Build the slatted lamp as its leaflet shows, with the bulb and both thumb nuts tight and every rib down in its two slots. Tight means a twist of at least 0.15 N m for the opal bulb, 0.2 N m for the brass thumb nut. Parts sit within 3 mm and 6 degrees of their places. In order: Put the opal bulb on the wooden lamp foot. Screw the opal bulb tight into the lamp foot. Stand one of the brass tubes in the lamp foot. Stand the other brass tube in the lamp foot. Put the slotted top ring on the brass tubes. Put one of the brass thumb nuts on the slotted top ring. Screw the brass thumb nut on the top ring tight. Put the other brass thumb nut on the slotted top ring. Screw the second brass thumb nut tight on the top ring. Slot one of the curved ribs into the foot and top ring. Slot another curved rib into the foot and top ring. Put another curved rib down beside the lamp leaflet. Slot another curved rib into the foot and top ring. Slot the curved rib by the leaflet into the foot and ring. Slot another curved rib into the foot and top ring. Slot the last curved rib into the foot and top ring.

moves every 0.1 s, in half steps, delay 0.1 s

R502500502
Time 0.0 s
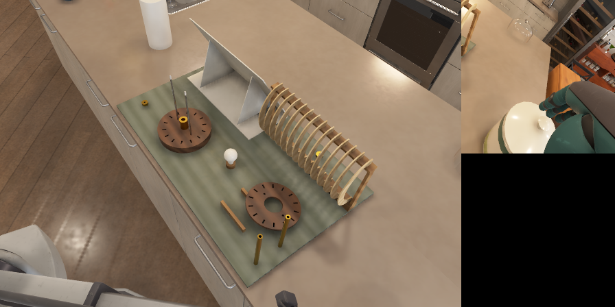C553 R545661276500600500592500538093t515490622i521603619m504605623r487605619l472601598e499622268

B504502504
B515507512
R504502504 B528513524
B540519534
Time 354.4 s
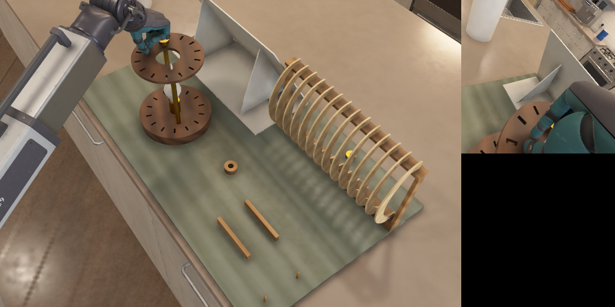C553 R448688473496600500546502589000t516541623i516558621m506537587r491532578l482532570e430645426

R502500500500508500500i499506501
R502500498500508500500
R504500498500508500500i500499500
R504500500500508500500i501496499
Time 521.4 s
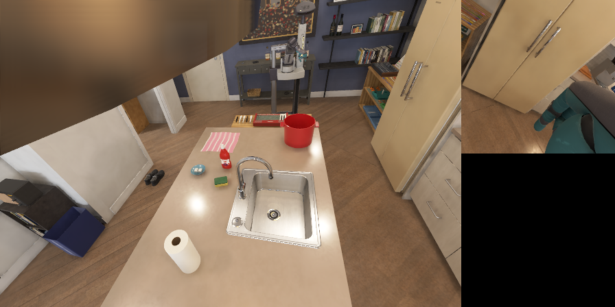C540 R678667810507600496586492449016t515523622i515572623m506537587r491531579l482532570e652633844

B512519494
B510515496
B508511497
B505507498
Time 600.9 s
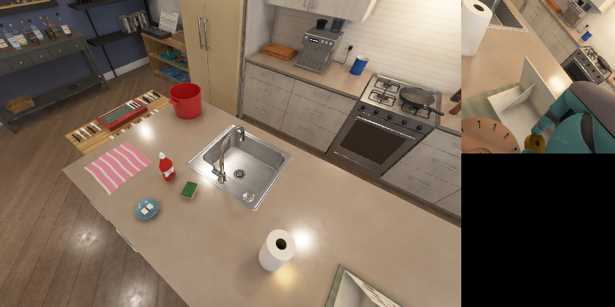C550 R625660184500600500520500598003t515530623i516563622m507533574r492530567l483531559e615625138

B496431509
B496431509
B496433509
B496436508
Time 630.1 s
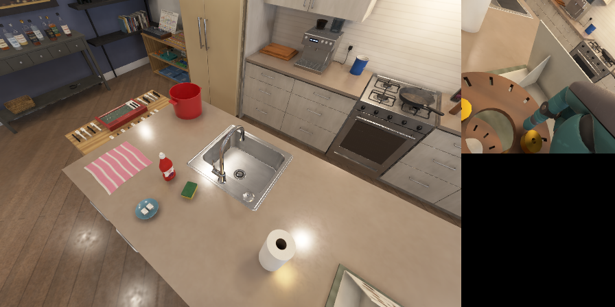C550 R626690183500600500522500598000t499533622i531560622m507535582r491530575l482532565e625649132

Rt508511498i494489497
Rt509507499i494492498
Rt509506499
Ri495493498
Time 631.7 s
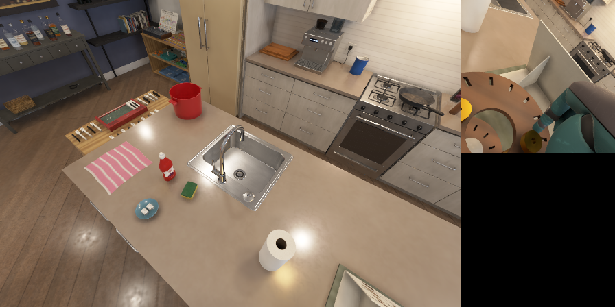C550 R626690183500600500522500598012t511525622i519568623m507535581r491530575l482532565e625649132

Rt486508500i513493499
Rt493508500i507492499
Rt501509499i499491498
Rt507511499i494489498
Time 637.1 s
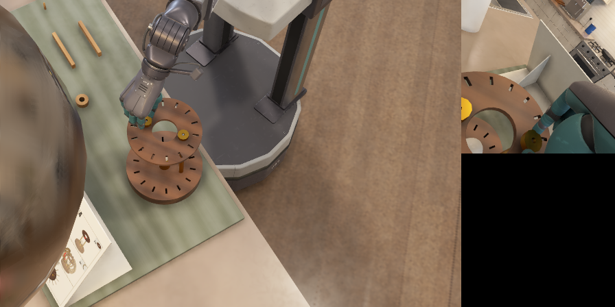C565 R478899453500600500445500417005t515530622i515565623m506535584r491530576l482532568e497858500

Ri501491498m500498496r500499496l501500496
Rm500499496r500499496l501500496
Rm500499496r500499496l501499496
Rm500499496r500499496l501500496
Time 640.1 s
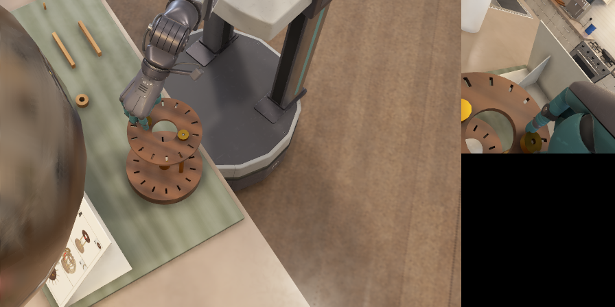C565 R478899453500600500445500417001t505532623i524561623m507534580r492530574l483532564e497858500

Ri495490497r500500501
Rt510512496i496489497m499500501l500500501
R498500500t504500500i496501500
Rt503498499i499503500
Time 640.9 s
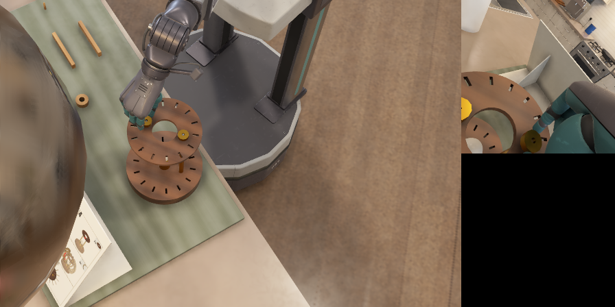C565 R478899453500600500445500417011t513526623i517569623m506535581r492530575l483532565e497858500

Rt486507500i513493500
Rt492508500i508492500
Rt500510500i500491499
Rt507512498i494488497
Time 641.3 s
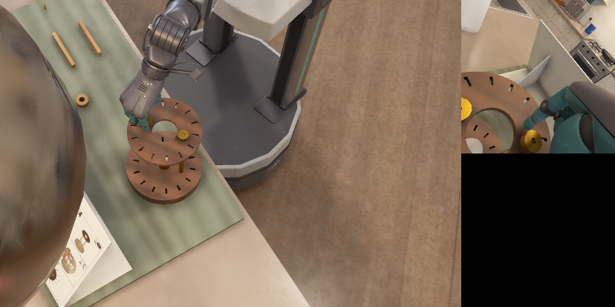C565 R478899453500600500445500417001t499532623i531562622m506535581r492530575l483532565e497858500

Rt510513498i493488497
Rt510508499i495491498
Ri495492498
Rt511508498i495492498
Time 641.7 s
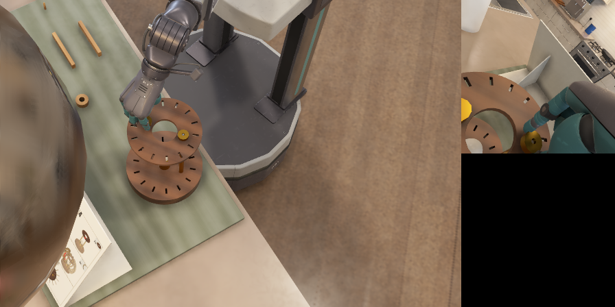C565 R478899453500600500445500417000t502535623i528559622m506535581r492530575l483532565e497858500

Rt511508497i494492497
Rt512509496i494492497
Rt512509496i494491497
Rt512510496i495490497
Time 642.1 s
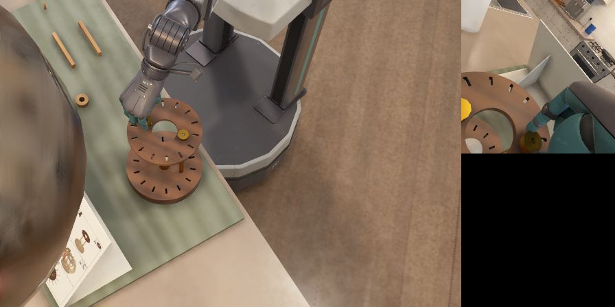C565 R477900453500600500445500417001t507532623i522563623m506535581r492530575l483532565e497859500

Ri496489497
Rt509512496
Rt504498500i498502500
Rt502495500i499505500
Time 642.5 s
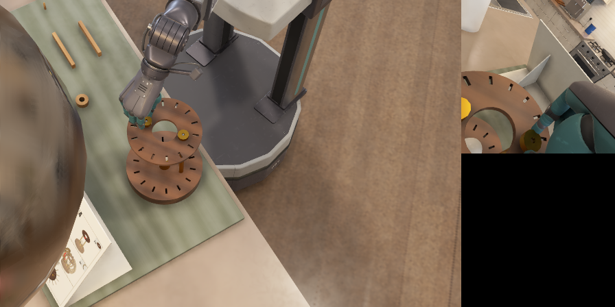C565 R477900454500600500445500417004t513530623i516564622m506535581r492530575l483532565e497859501

Rt501495500i501505500
Rt495498500i505502500
Rt489502500i511498500
Rt485506500i513494500
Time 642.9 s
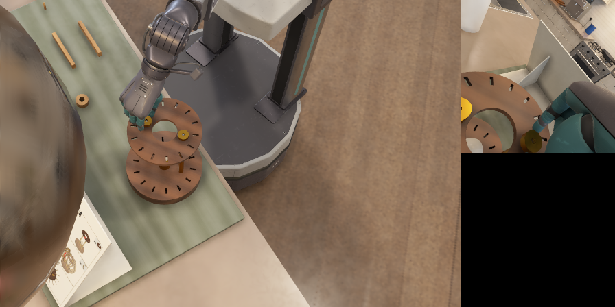C565 R478899453500600500445500417011t512526623i519568623m506535581r492530575l483532565e497858500

Rt489508500i510492500
Rt497509499i504492499
Rt505511499i497490498
Rt509513498i493488497
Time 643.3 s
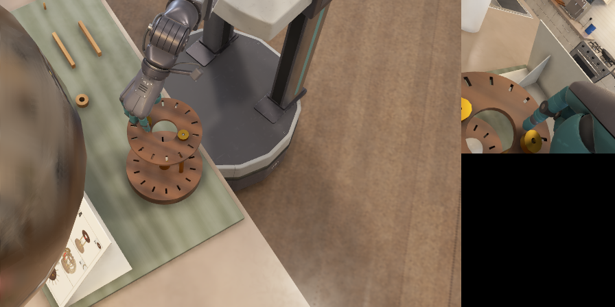C565 R478899453500600500445500417000t500533623i531560622m506535581r492530575l483532565e497858500

Rt510509499i493491497
Rt510508499
Ri495492498
Rt511508498i495491498
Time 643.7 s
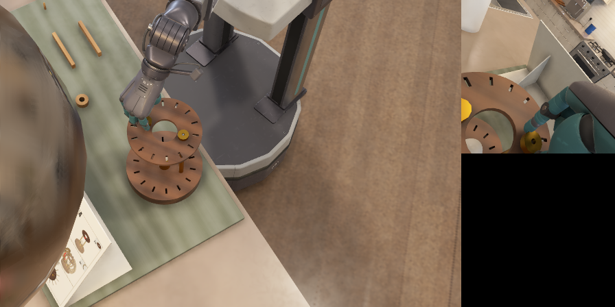C565 R478899453500600500445500417000t503535623i527560622m506535581r492530575l483532565e497858500

Rt511508497i494491497
Rt512508497i494490497
Rt512509496i494490497
Rt512511496
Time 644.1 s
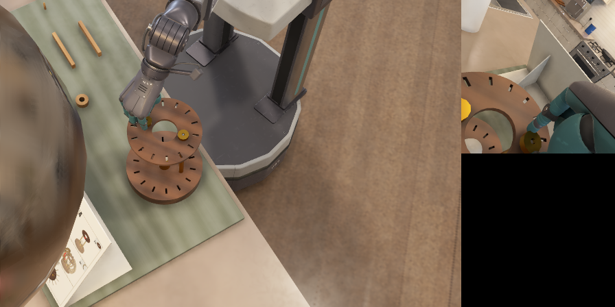C565 R477899453500600500445500417002t508532623i520563623m506535581r492530575l483532565e497858500

Ri497489497
Rt505499500i498501500
Rt503496500i499504500
Rt502495500i500505500
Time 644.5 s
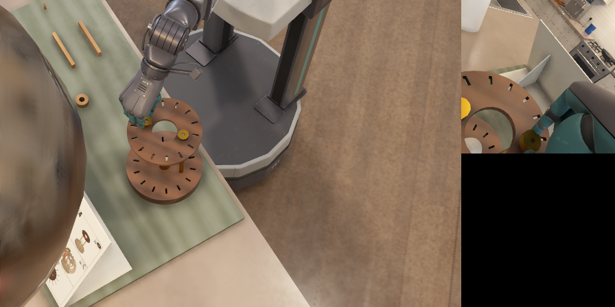C565 R477899454500600500445500417005t513530623i516565623m506535581r492530575l483532565e497858501

Rt498497500i503503500
Rt492500500i509500500
Rt486505499i513496499
Rt487507499i513493499
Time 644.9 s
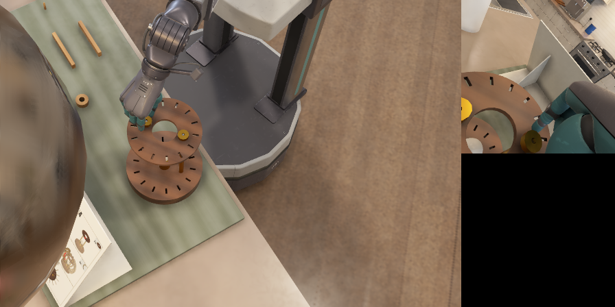C565 R478899453500600500445500417010t509526623i522568623m506535581r492530575l483532565e497858500

Rt493508499i507493499
Rt502510500i499491499
Rt508512499i494488498
Rt509512499i493488497
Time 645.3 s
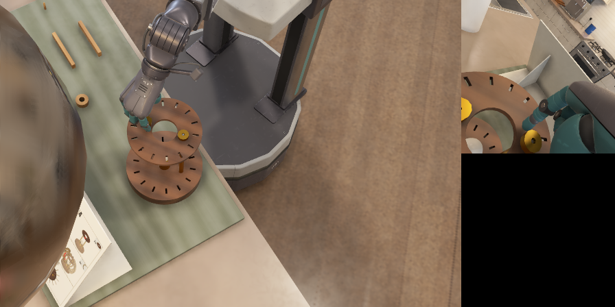C565 R478899453500600500445500417000t501535622i530559622m506535581r492530575l483532565e497858500

Rt510508499i494491498
hold
Rt511508498i494492498
Rt512508497i494492497
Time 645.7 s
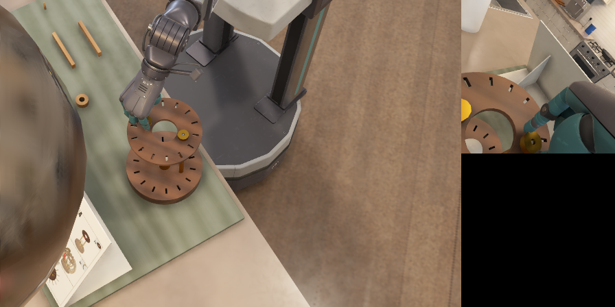C565 R478899453500600500445500417000t503534623i526560622m506535581r492530575l483532565e497858500

Rt513508497i494492497
Rt512509497i494491497
Rt511510496i495489497
Rt510511496i496489497
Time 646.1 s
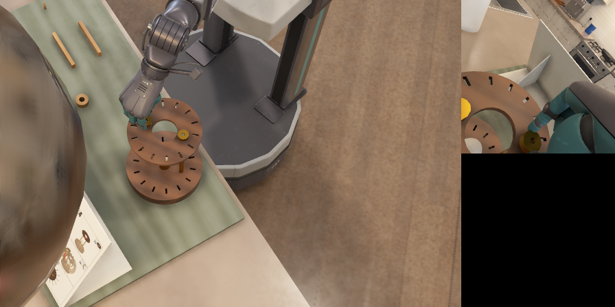C565 R477899453500600500445500417002t509532623i520563623m506535581r492530575l483532565e497858500

hold
Rt504497500i499503500
Rt503494500i500505500
Rt501495500i502505500
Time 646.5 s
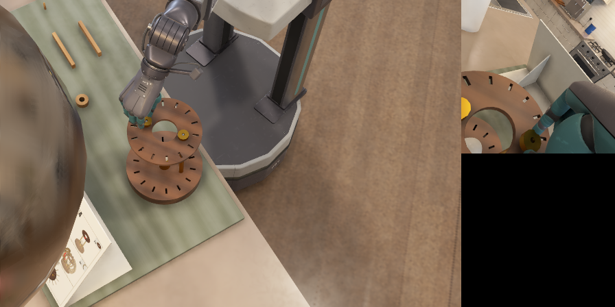C565 R477900454500600500445500417006t513529623i516565622m506535581r492530575l483532565e497858501

Rt494498500i506502500
Rt488503500i512498500
Rt485507500i513494500
Rt490509500i509492500
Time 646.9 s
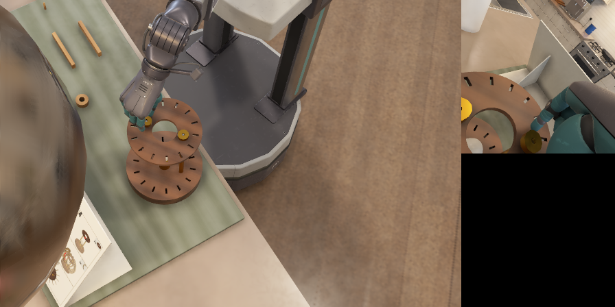C565 R478899453500600500445500417009t506527623i525567623m506535581r492530575l483532565e497858500

Rt498510499i502491499
Rt507511499i496489498
Rt510513498i493488497
Rt510508499i494491498
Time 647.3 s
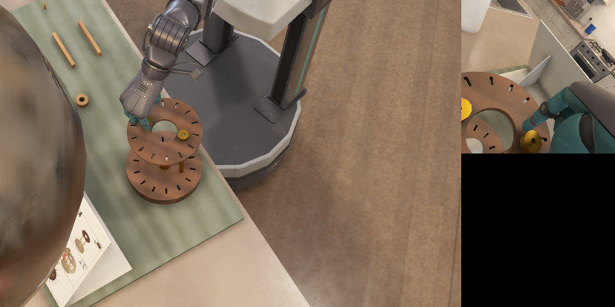C565 R478899453500600500445500417000t502535623i529559622m506535581r492530575l483532565e497858500

Rt510508499
Rt511508498i495492498
Rt511508497i494492497
Rt512508497i494492497
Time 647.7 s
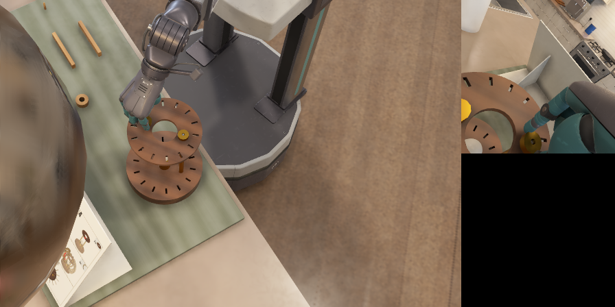C565 R477899453500600500445500417000t503534623i526560622m506535581r492530575l483532565e497858500

Rt512509497i494491497
Rt512510497i495490497
Rt511510496i495489497
Rt510511496
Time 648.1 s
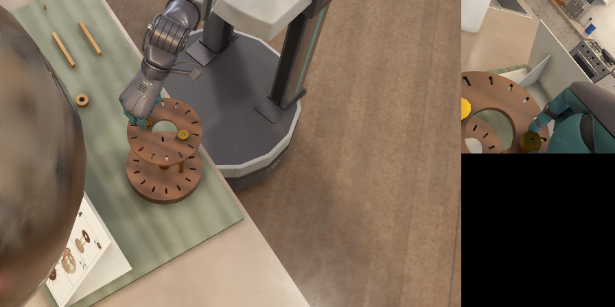C565 R477899453500600500445500417003t509531623i519564623m506535581r492530575l483532565e497858501

Rt504498500i497501500
Rt503495500i499504500
Ri500505500
Rt497497500i504503500
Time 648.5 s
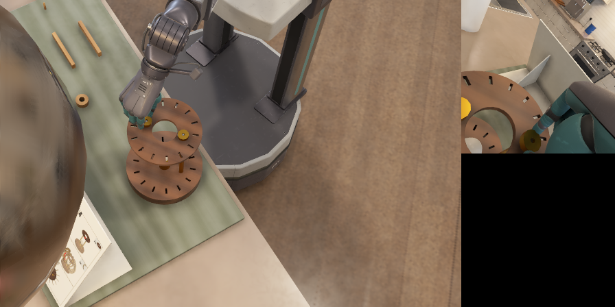C565 R478899453500600500445500417008t514527623i515566623m506535581r492530575l483532565e497858501

Rt490501500i510500500
Rt486505500i514495500
Rt487508500i512493500
Rt495509499i505492499
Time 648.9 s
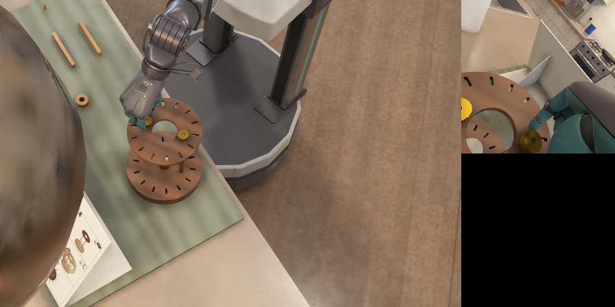C565 R478899453500600500445500417005t501530623i529564623m506535581r492530575l483532565e497858500

Rt503511499i497490498
Rt509513498i493488497
Rt511509499
Ri495491498
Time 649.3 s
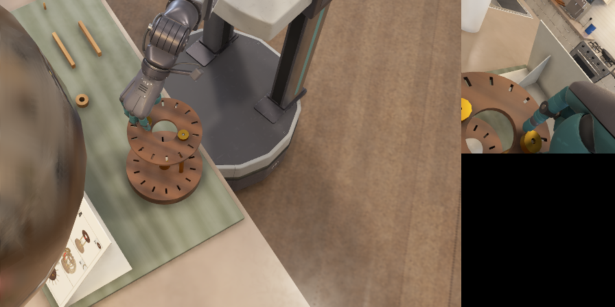C565 R478899453500600500445500417000t502535623i528559622m506535581r492530575l483532565e497858500

Ri495491498
Rt510508498
Rt511508497i494491497
Rt513508497i494491497
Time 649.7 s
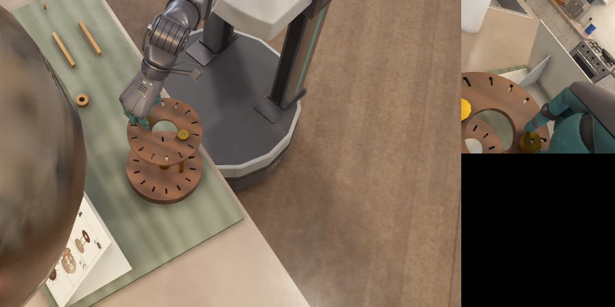C565 R478899453500600500445500417000t503534623i526560622m506535581r492530575l483532565e497858500

Rt513509496i494491497
Rt512510496i495490497
Rt510511496i496489497
Rt505499500i496501500
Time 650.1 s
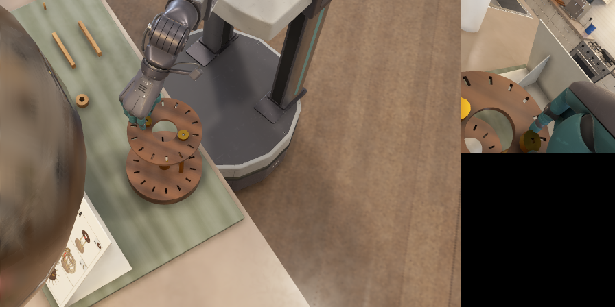C565 R477900453500600500445500417003t511531622i518564623m506535581r492530575l483532565e497859501

Rt503496500i498503500
Rt502495500i500505500
Rt500496500i503503500
Rt493500500i508501500
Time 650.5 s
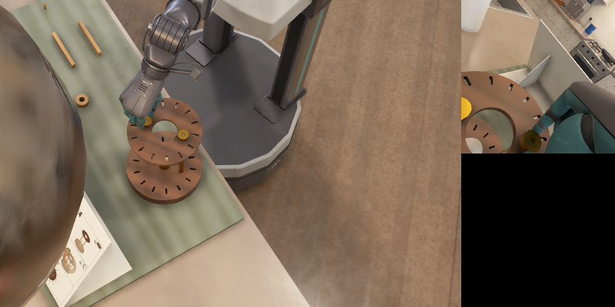C565 R478899453500600500445500417010t514526623i515568623m506535581r492530575l483532565e497858500

Rt487504500i512497500
Rt486507500i513494500
Rt491508499i508492499
Rt500510499i501491498
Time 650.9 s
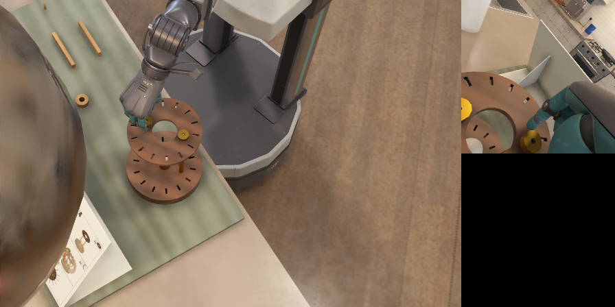C565 R478899453500600500445500417004t501530623i529564623m506534581r492530575l483532565e497858500

Rt508512499i495488498
Rt510512498i493488497
Rt510508499i494491498
Rt510507499
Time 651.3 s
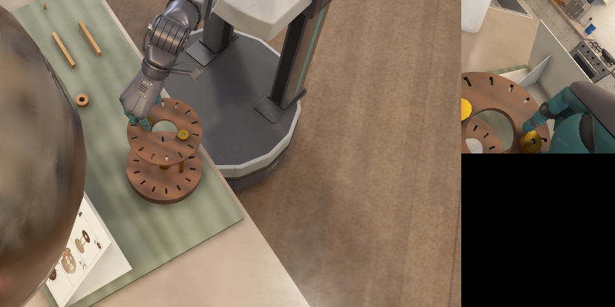C565 R478899453500600500445500417000t502535622i528559622m506535581r492530575l483532565e497858500

Rt511507498i495492497
Rt511508497i494492497
Rt512508497i493492497
Rt512509497i493491497
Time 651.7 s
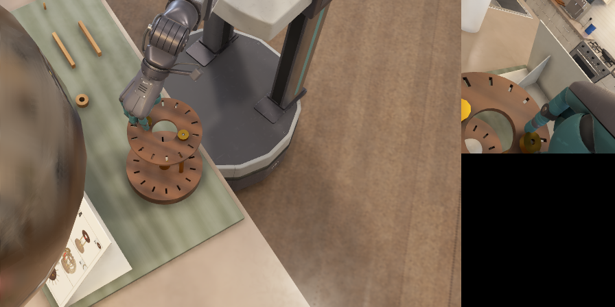C565 R477899453500600500445500417000t505533622i525561623m506535581r492530575l483532565e497858500

Rt512510497i495490497
R498500500t511511496i496489497
hold
Rt504498500i498502500
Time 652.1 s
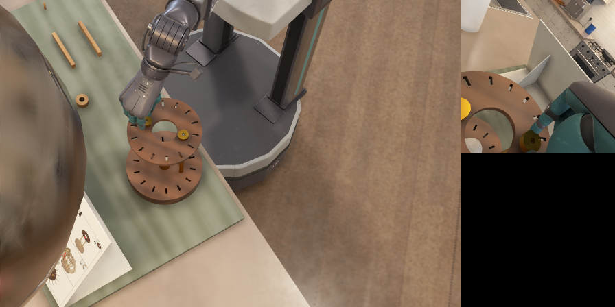C565 R477900453500600500445500417003t511531623i516564622m506535581r492530575l483532565e497859501

Rt503495500i500505500
Rt501495500i501505500
Rt496498500i506503500
Rt489502500i511499500
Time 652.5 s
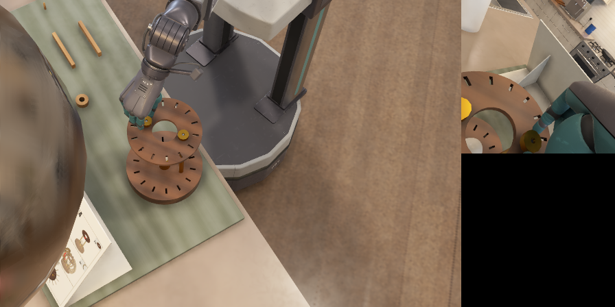C565 R478900453500600500445500417010t514526623i516568622m506535581r492530575l483532565e497859500

Rt486506500i514494500
Rt489508500i510492500
Rt496509499i503491499
Rt505511499i496489498
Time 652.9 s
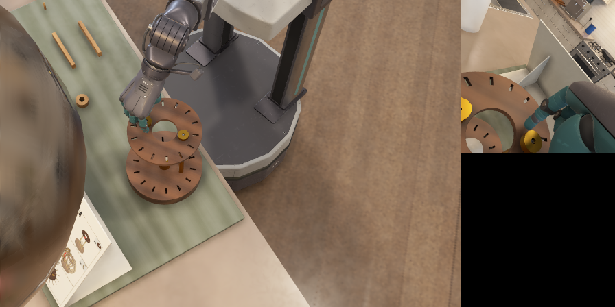C565 R478900453500600500445500417002t500532623i531562623m506535581r492530575l483532565e497859500

Rt509513498i493488497
Rt511509499i494491498
Rt510508499
Rt511508498i495492498
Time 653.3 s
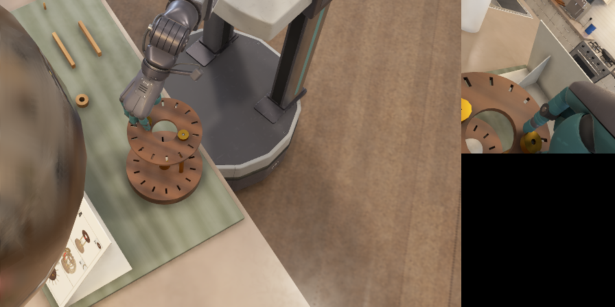C565 R478900453500600500445500417000t502535623i528559622m506535581r492530575l483532565e497858500

Rt511508497i494492497
Rt512508497i494492497
Rt512509497i494491497
Rt512509497i495490497
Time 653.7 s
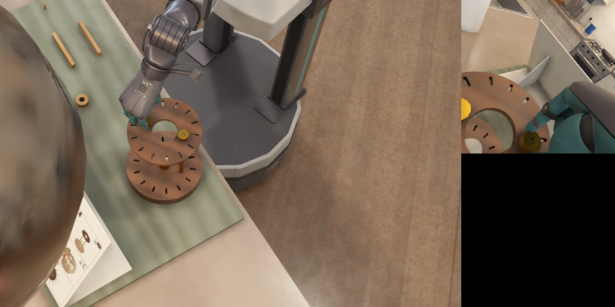C565 R477900453500600500445500417001t506533622i523562623m506535581r492530575l483532565e497859500

Rt511510496i495489497
Rt510511496
Rt505499500i497501500
Rt504496500i499504500
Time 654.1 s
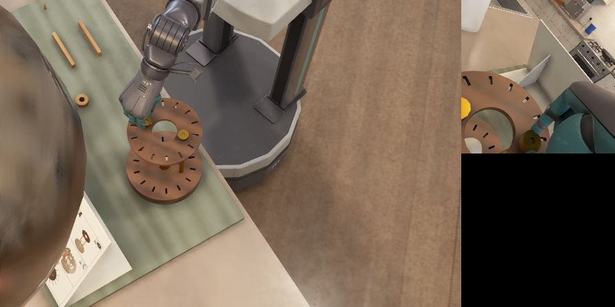C565 R477900453500600500445500417004t512530622i516564622m506535581r492530575l483532565e497859501

Rt503495500i500505500
Rt498497500i503503500
Rt491500500i508500500
Rt486505500i513496500
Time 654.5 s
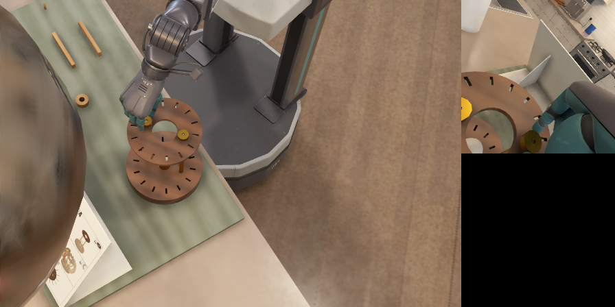C565 R478900453500600500445500417011t511526623i519568623m506535581r492530575l483532565e497859500

Rt487508500i513493500
Rt494509499i507492499
Rt502510499i499491498
Rt508512498i493488497
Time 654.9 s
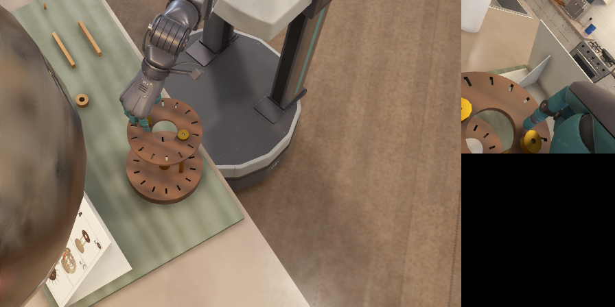C565 R478900453500600500445500417000t500533622i531561622m506535581r492530575l483532565e497859500

Rt509512498i493488497
Rt510508499i495491498
Ri495492498
Rt511508498i494492497
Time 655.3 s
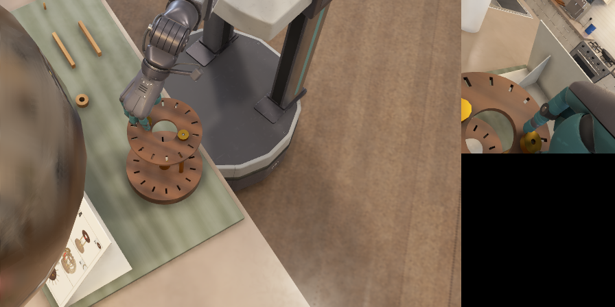C565 R478899453500600500445500417000t502535623i528559622m506535581r492530575l483532565e497858500

Rt512508497i494492497
Rt513508497i494492497
Rt512509497i494490497
Rt512510496i495490497
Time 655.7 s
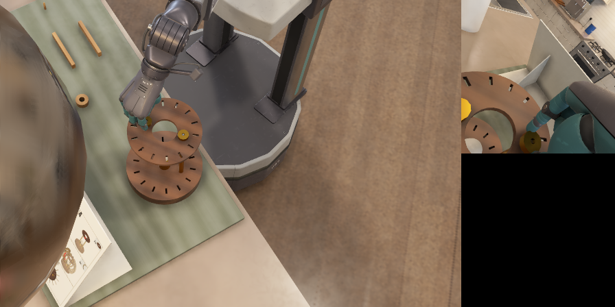C565 R477900453500600500445500417001t507532622i522563623m506535581r492530575l483532565e497859500

Ri496489497
Rt509512496
Rt504497500i498503500
Rt502495500i499506500
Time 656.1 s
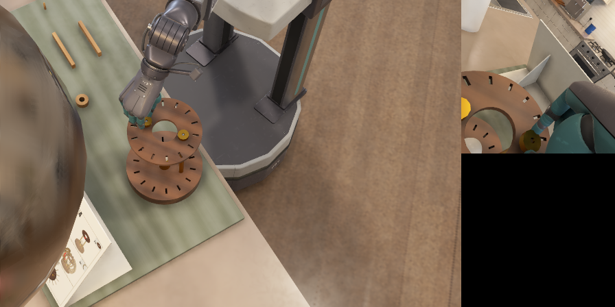C565 R477900453500600500445500417004t513530623i516564622m506535581r492530575l483532565e497859501

Rt500495500i501505500
Rt495498500i507502500
Rt488503500i512497500
Rt486507500i514494500
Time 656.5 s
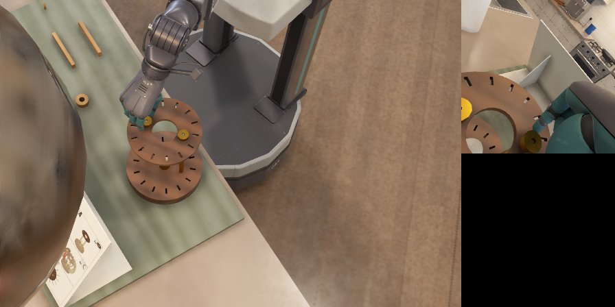C565 R478900453500600500445500417011t511526623i520568622m506535581r492530575l483532565e497859500

Rt490508500i509492500
Rt499509499i502491499
Rt506511499i495489498
Rt510513498i493488497
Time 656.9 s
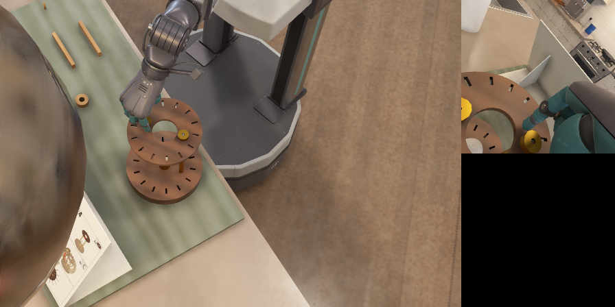C565 R478900453500600500445500417000t501534622i530559622m506535581r492530575l483532565e497859500

Rt510508499i494491497
Ri495492498
Rt511508498i495492498
Ri494491497
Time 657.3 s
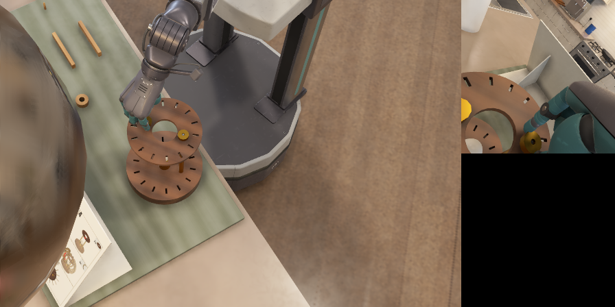C565 R477900453500600500445500417000t503535623i527560622m506535581r492530575l483532565e497858500

Rt512508497i494491497
Rt512509497i494491497
Rt512509496i494490497
Rt511510496
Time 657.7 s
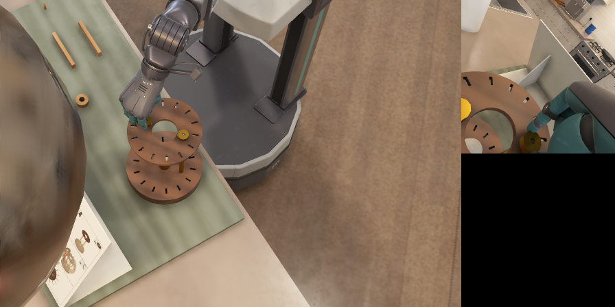C565 R477900453500600500445500417002t508532623i520563623m506535581r492530575l483532565e497859500

Rt510511496i497489497
Rt504498500i498502500
Rt503495500i499505500
hold
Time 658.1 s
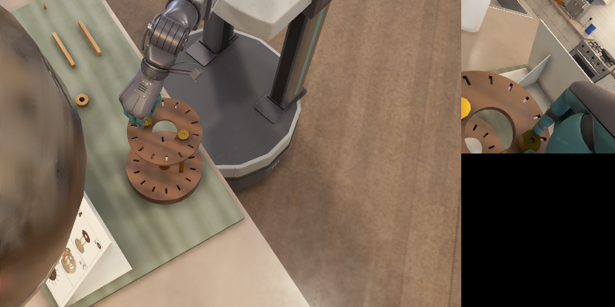C565 R477900453500600500445500417007t513528623i515566623m506535581r492530575l483532565e497859501

R498500500t497497500i504503500
Rt490501500i510499500
Rt486505500i514495500
Rt487508500i512493500
